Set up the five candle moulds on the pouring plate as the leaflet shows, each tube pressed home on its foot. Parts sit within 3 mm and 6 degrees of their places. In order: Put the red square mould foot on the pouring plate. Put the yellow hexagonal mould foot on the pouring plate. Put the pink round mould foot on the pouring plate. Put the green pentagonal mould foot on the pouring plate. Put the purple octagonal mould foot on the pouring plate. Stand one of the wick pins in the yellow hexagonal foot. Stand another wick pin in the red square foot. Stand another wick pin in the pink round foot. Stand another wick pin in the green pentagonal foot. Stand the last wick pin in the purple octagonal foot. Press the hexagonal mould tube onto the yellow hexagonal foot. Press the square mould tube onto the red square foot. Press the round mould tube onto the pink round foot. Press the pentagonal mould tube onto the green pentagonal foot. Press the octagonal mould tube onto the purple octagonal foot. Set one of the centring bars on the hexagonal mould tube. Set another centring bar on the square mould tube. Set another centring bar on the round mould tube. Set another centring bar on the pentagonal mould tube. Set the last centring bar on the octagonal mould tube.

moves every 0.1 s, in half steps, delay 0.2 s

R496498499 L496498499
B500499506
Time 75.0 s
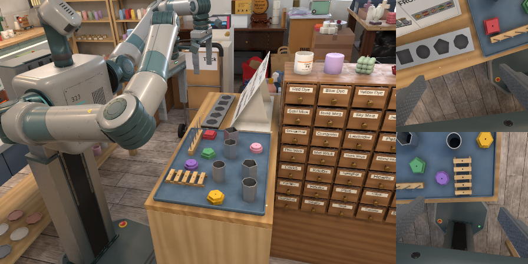C530 R474605469500600500457500410128e454575396 L501607577500600500457500410128e448553643

B500496520
B500492538
B501489552
B501487559
B500488557
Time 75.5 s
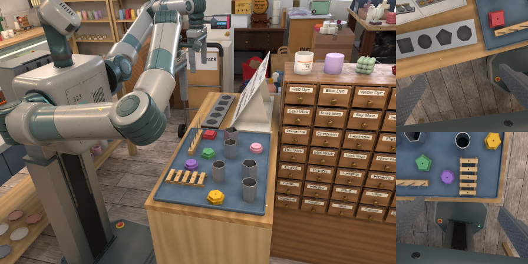C530 R476605476500600500464500407128e460574400 L494607585500600500464500407128e439553646

L499498498 B500490549
B500493534
B500497516
hold
hold
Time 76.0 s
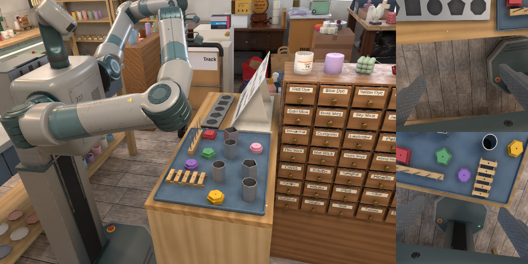C530 R477604489500600500481500402128e476574413 L476607601500600500481500402128e410553651

hold
hold
hold
hold
L498502499498498499500
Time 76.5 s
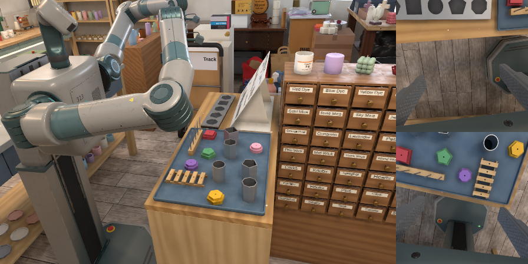C530 R477605490500600500481500402128e476574414 L476607601500600500481500402128e409553651

L499508502
L499514504496496501500
L499520504494494500500
L499524504492492500500
L502530501489492501500e506554518
L502536499489492501500e511564520
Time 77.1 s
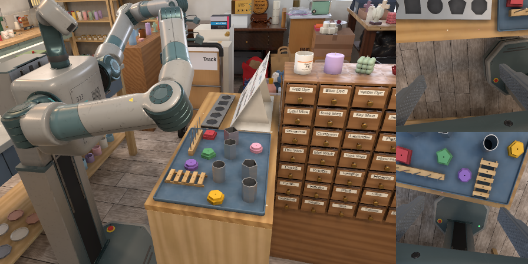C530 R477605489500600500481500402128e476574413 L477609601500600498483498402128e409556652

L505544495487492503500e518574519
L509548490487492503500e522578518
L510552484487494503500e529584514
L515554475486494505500e539588510
L519556468486496505500e546592506
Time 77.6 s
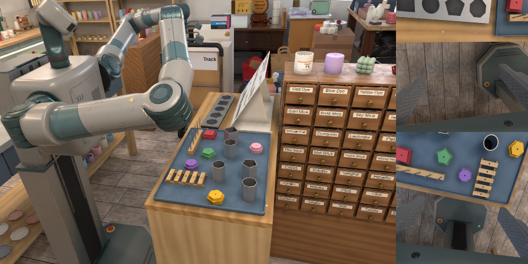C530 R477604490500600500481500402128e476574413 L478617601499599489489489401128e411568656

L524556457486498505500e556594500
L528556448488500505500e566592495
L531554438489502503500e576590487
L533550430491504504500e586588481
L535544422493506504500e590574474
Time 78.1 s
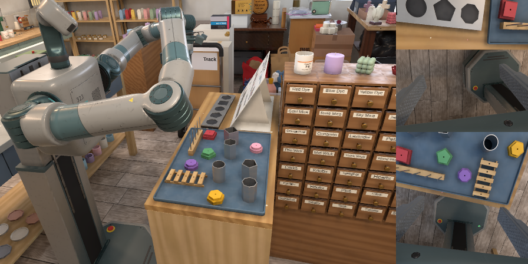C530 R477605490500600500481500402128e476575413 L482628595496598480492479403128e419585657

L537536415495510503500e596560466
L538530411499512502500e602546459
L537524406502512501500e606536452
L537516406504514499500e605524447
L535510408507514498500e602512444
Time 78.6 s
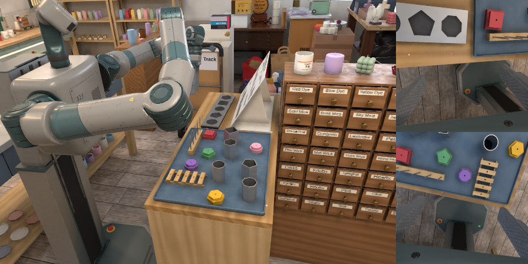C530 R477605490500600500481500402128e476574413 L490637580492596475488474404128e437600652

L532504411509514496500e598500441
L529500415512514495500e595490438
L527494420512512493500e590482435
L526490426514512493500e580474441
L522488433515512491500e574468439
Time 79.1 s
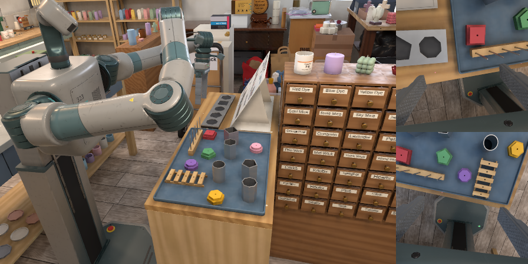C530 R477605489500600500481500402128e476574414 L497640562491598481479479405128e457602640

L520488441515510491500e564466445
L516488448515510491500e558466447
L516486457513508491500e550466451
L512486462513506491500e540468457
L510486470510506492500e533472463
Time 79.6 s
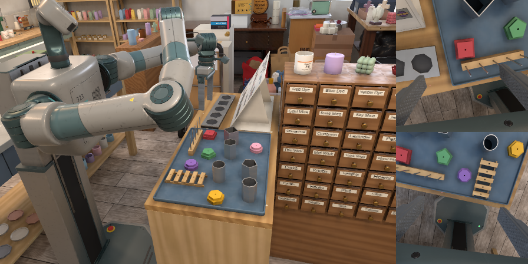C530 R477605489500600500481500402128e476574414 L502638549494599492470490405128e472596628

L507488475508504494500e527476468
L505490483507502496500e518482478
L503492488
hold
L499496496
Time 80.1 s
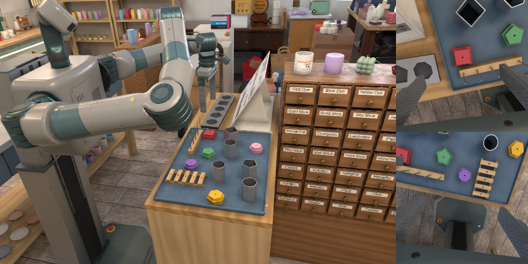C530 R477604489500600500481500402128e476574414 L505636543499600499467499406128e478590621

hold
L497498497
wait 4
L494496498
hold
hold
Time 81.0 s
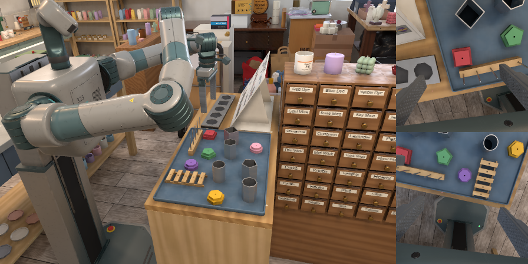C530 R477605489500600500481500402128e476574414 L505636543499600500467500406128e479589620

L497496497
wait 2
L499502498501500498460
L499510498501502498460
L498524499501502498460
L498538499500502500464
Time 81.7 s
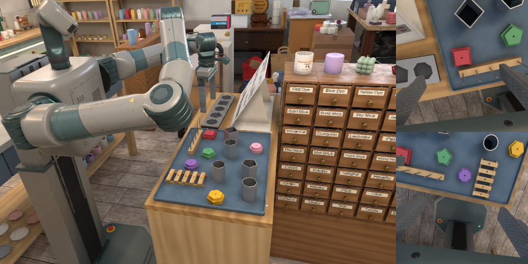C530 R477605489500600500481500402128e476575414 L504636542500600500467500406126e479589620

L496554499500500500500
L499568498
L499580498
L499588498
L499590498
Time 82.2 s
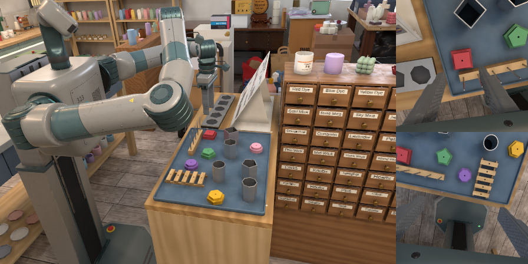C530 R477605489500600500481500402128e476575414 L505644542500600500466500406059e478593621

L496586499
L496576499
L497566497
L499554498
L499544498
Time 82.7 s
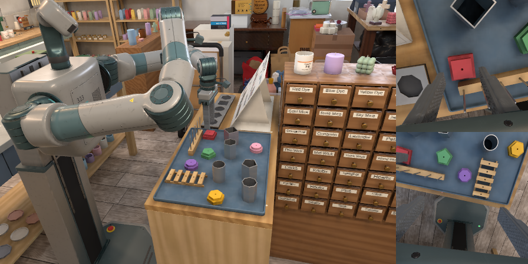C530 R477605490500600500481500402128e476575414 L505662542500600500466500406059e477602622

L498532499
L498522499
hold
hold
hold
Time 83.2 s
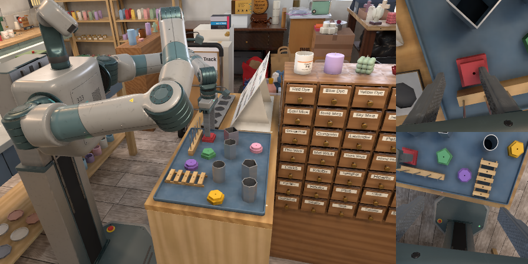C530 R477604489500600500481500402128e476574414 L505670542500600500466500406059e477606622

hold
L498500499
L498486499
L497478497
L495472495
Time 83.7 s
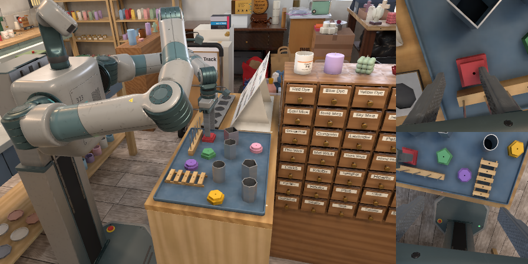C530 R477605489500600500481500402128e476575414 L505670542500600499466499406059e476607623

L493476488502496499500
L491484481502494499500
L492494475502492499500
L492502475
L493508480500494500500
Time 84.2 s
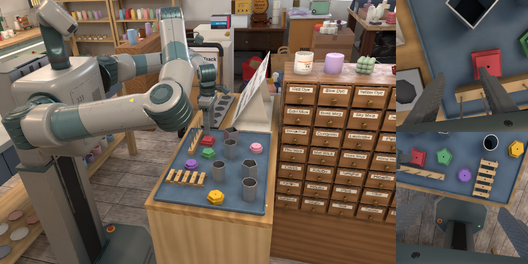C530 R477604490500600500481500402128e476574414 L504666541500600500467500405059e478605621

L493514486
L496520493
L497522495
L499520498
L499514498
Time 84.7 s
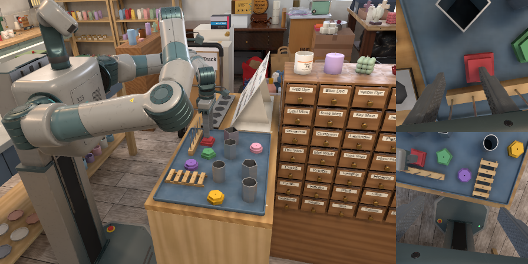C530 R477604489500600500481500402128e476574414 L503668537500600501471501404059e480607618

hold
hold
hold
L498496499
L498482499
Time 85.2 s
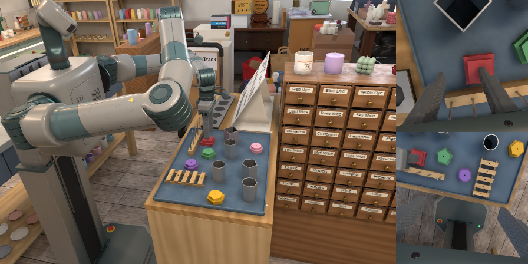C530 R477604490500600500481500402128e476575414 L503670537500600499471499404058e479607618

L499472498
L497464495
L493468488502502499500
L492476477
L492484467502504501500
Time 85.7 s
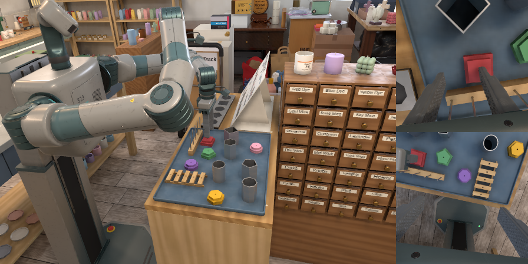C530 R477605489500600500481500402128e476575414 L504667537500600500471500404059e480606618

L492490461500506500500
L493494463
L492498469500504500500
hold
hold
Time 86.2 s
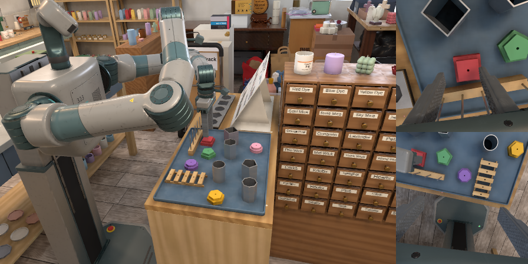C530 R477605489500600500481500402128e476574414 L502664531500600501468501405059e484605613

L497498495
hold
hold
L497502497
L496508499
L496518499498502499500
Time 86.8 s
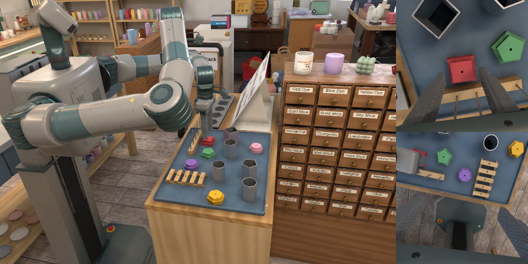C530 R477604490500600500481500402128e476574414 L502664529500600501468501405059e485605611

L498528499
L498532499
L498532499
L499524498
L499516498500500500500
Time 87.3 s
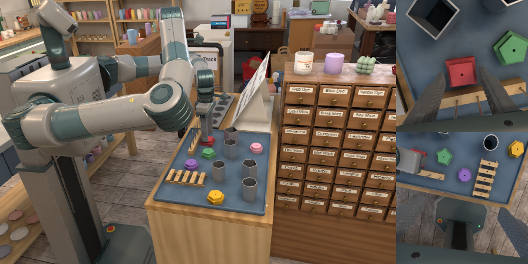C530 R477604490500600500481500402128e476574414 L502669529500600500467500406059e484608612

hold
hold
hold
hold
L498498499500500500460
L498498499500500500460
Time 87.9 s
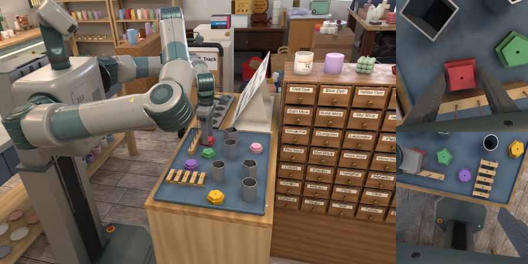C530 R477605489500600500481500402128e476574414 L502672529500600500467500406059e484610612

L498498499500500500460
L497498497500500500490
R494500492 L497492497500500500490
R490500483e495492478 L497480497500500500490
R481502464e486478453 L503462505
R472506441e472460420 L511444520
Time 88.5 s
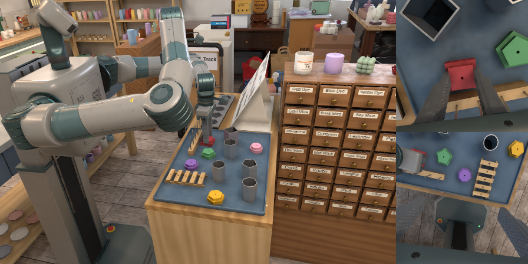C530 R477605489500600500481500402128e476575414 L502672529500600500467500406040e484610612

R458512416e455448391 L525444548
R450516394e435436365 L542458584
R441516379e413428351 L555476612
R437516371e405442351 L561490630
R435512371e407472359 L561494638
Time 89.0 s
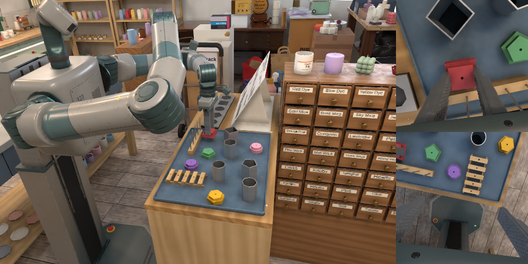C530 R472607478500600500481500402128e470566398 L505663535500600500467500406040e481604616

R435512369e413504369 L558496642
R437512371e414524378 L551496642
R439514372e411534383 L544496644
R439514372e406538386 L538496647
R439514370e395542389 L533496647
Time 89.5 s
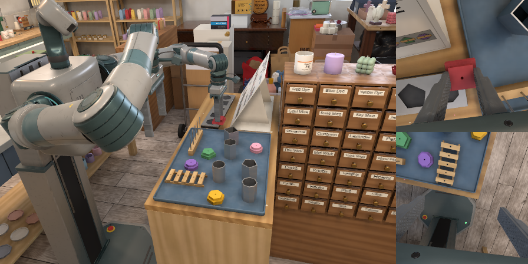C530 R460610452501600500481500402128e451560370 L518662562499600499467499406040e468602631

R437514370e386546393 L527496648
R437518370e374550398 L523498649
R440516368e364552404 L519496648
R438516368e354554412 L514498649
R435516369e347554422 L510498643
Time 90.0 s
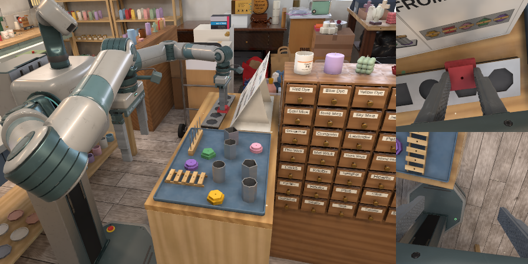C530 R448613427500600501481501402128e429568347 L525662592499600499467499406040e456600641

R435516369e339554435 L502500633
R437514370e336552446 L499504614
R437514370 L497512590
R439514372 L498516564
R440516376 L501518535
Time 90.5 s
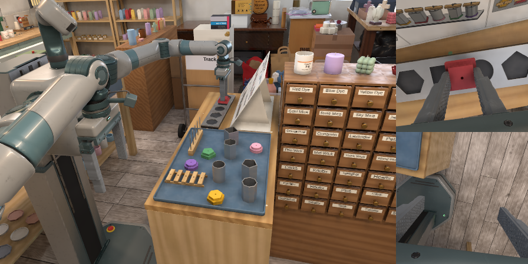C530 R436616401500600501481501402128e397579331 L527663619500600499467499406040e447598647

R443516386 L500514516
R451514398
R459510413
R467508431
R474506450
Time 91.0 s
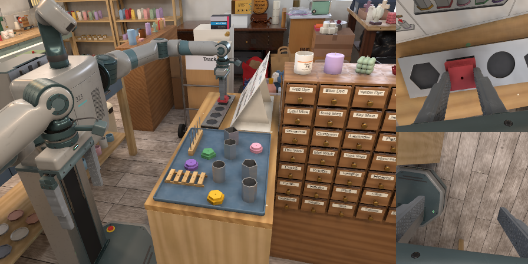C530 R424619378500600501481501402128e365587328 L527666628500600500467500406040e445598648

R482504466
R489502480
hold
hold
hold
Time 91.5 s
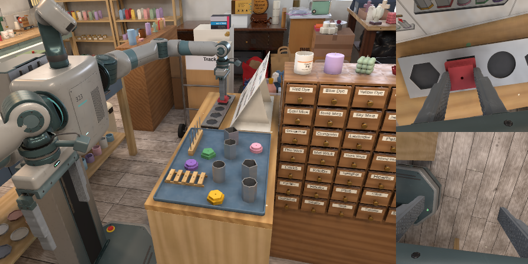C530 R420621368500600500481500402128e353589329 L527666628500600500467500406040e445598648

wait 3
R496498499
hold
hold
L498500499
L498504499
L496510499
L496512499
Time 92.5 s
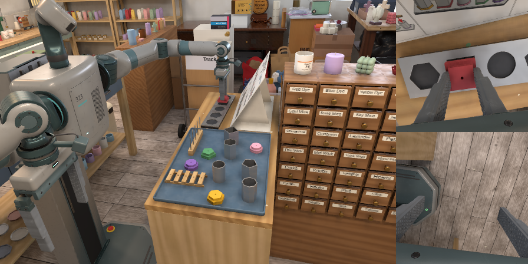C530 R419621367500600500481500402128e352590330 L527666628500600500467500406040e445598648

L496510499501498498500
L498510499
L498508499
L498510499500500500500
L498508499
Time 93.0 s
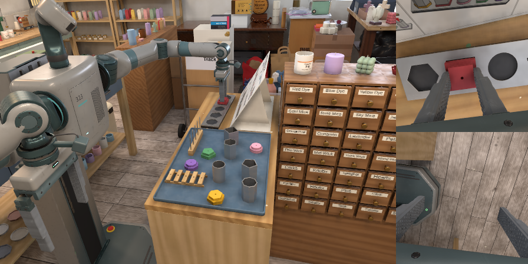C530 R419621367500600500481500402128e352590330 L527669627501600500467500405040e444599648

L498508499
hold
L498502499
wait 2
L498498499
hold
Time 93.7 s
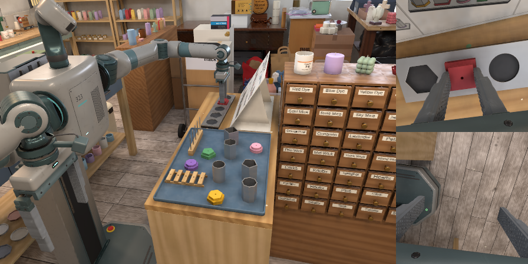C530 R419621367500600500481500402128e352589330 L527670627500600500467500405040e445599648

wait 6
L498498499500500500519
L498500501
hold
hold
L496496501
L496484499
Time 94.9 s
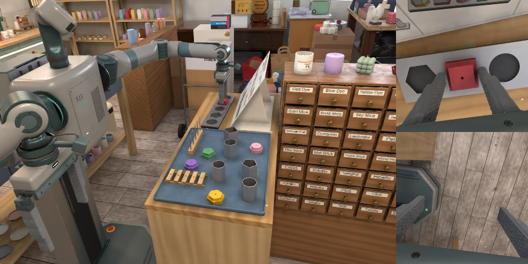C530 R419621367500600500481500402128e352590330 L527671628500600500467500405059e445599648

L495468495
L496446482500502500500
L494430461500506500500
L490432427500512500500
L487446393500518500500
L485466370500524500500
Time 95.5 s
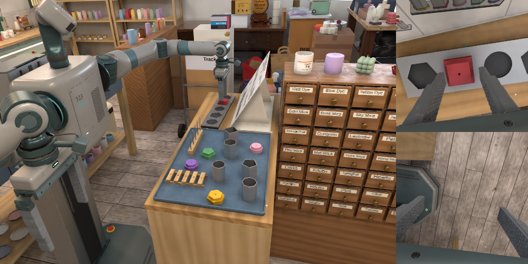C530 R419621367500600500481500402128e352590330 L527664625500600500466500406059e444598648

L484482359500526500500
L482490357500530500500e551502470
L481492354499532502500
L480490356499534502500
L480488356499534502500
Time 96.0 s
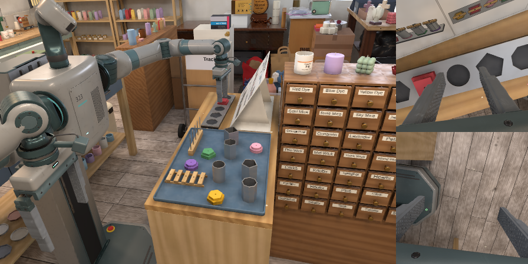C530 R419621367500600500481500402128e352590330 L524657601501600501452501412059e451598644

L480488356498536499500
L480490356498538499500
L480490356498538501500
L483492355499540502500e583504423
L485492353499540502500e585500413
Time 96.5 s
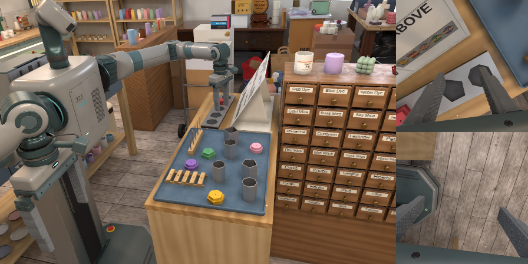C530 R419621367500600500481500402128e353590330 L521655572501600501433501426059e464599635

L487492354500540500500
L485492355498542499500
L484494359498542499500
L482494359498542499500
L482492359500542500500
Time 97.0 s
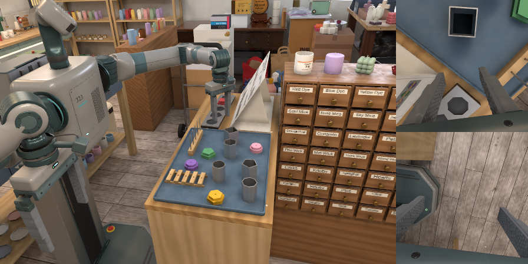C530 R419621367500600500481500402128e353590330 L518654543500600501415501448059e481600618

L480490356500542500500
L481488354500540500500e559494371
Re502496499 L479488354498540499500e553490369
L479488354498540499500
L480490356498540499500
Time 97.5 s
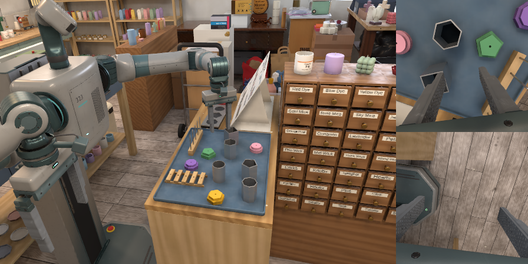C530 R419621367500600500481500402128e352590330 L514653514500600501403500474059e494600595

L482490359498538499500
L481490360498536499500
L479490360498534499500
L479488360498534499500
L482490359498532499500
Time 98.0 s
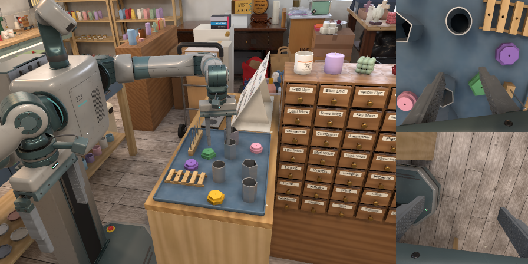C530 R419621367500600500481500402128e352590330 L511651485500600501400500501059e502598568

L484490357498530499500
L486494358498528499500e488484358
L485506368499524498500
L487518387499520498500
L489534418499514498500
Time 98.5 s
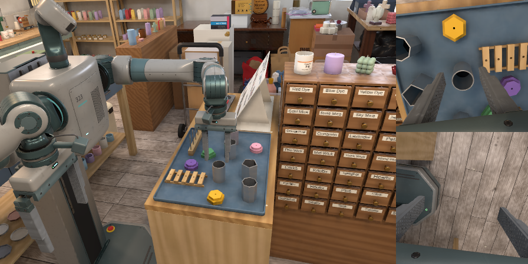C530 R419621367500600500481500402128e352590330 L508649456499600501403499523059e502596540

L491540448499510498500
L495536474
L496526491
hold
hold
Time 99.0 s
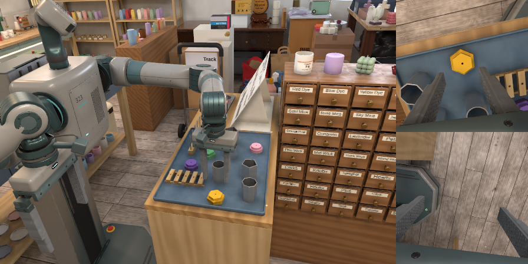C530 R419621367500600500481500402128e353590329 L505655439500600501406500533059e499598524

hold
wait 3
L499498504
L500498506
hold
hold
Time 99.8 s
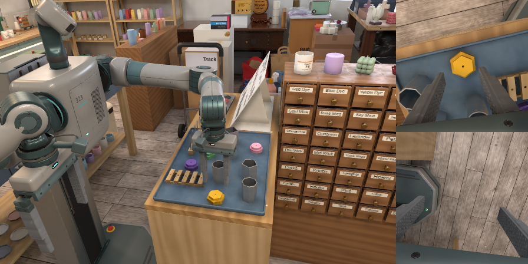C530 R419621367500600500481500402128e353590329 L505657439501600500406500533059e499599523

hold
hold
L498502501
L496512501
L494526498499500502500
L494540498
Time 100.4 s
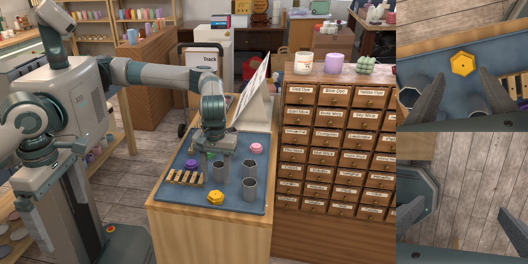C530 R419621367500600500481500402128e353590329 L506657439501600500406500533059e499599524

L494548498
L496552501
L497550503
L497542503
L499532502
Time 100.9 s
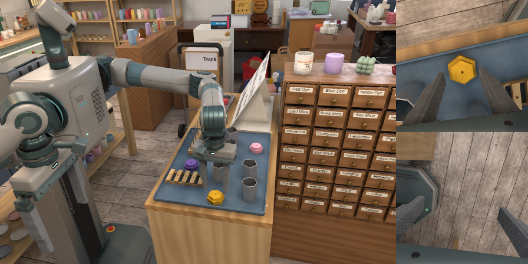C530 R419621367500600500481500402128e353590329 L505666439500600500406500533059e499604523

L499520502
L498512501
hold
hold
hold
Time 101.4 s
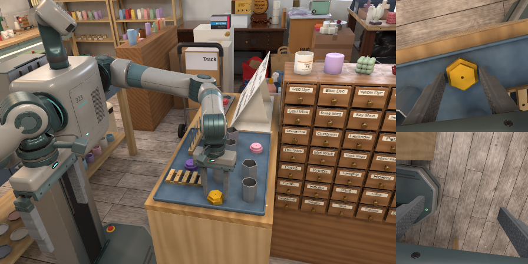C530 R419621367500600500481500402128e353590329 L505672439500600500406500533059e498608524

hold
L499498504500500500460
L499498504500500500460
L499498502500500500460
L499498502500500500490
L499492502500500500490
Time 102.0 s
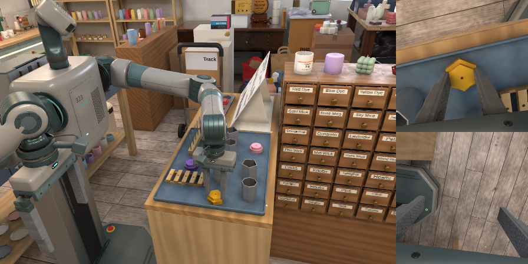C530 R419621367500600500481500402128e353590330 L505672439500600500406500533040e498609524

L498480501500500500490
L498456506
L499430510
L502406525498498499500
L506392547500496500500
L509394575500492500500
